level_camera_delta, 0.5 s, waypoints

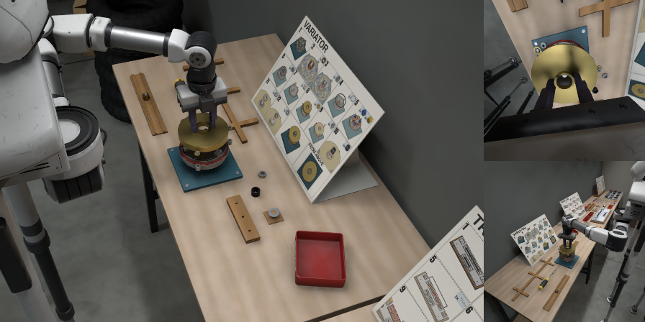R -71 996 1088, 0 100 0, 94 0 35, 37. Base. Camera 1982, 2 72 70, 100 -3 0

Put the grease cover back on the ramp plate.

R501526503500500500490 B500500500
